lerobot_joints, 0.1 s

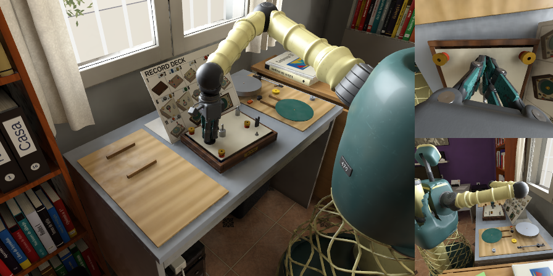R joints 120 68 60 131 -83 -82 43, 547 -301 87, 0 0 -100, 28 -96 0, 7. Torso joints 480. Base. Camera 634 558 734, -7 -79 -61, -100 10 -1
{"j1.pos": 119.8, "j2.pos": 68.1, "j3.pos": 60.4, "j4.pos": 130.9, "j5.pos": -83.1, "j6.pos": -81.5, "j7.pos": 43.3, "grip.pos": 6, "t1.pos": 480.1, "forward.pos": 0.0, "left.pos": 0.0, "turn_left.pos": 0.0}

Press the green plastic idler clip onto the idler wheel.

{"j1.pos": 119.5, "j2.pos": 68.0, "j3.pos": 60.0, "j4.pos": 131.0, "j5.pos": -83.5, "j6.pos": -81.1, "j7.pos": 43.5, "grip.pos": 0, "t1.pos": 480.1, "forward.pos": 0.2, "left.pos": 0.0, "turn_left.pos": 0.0}
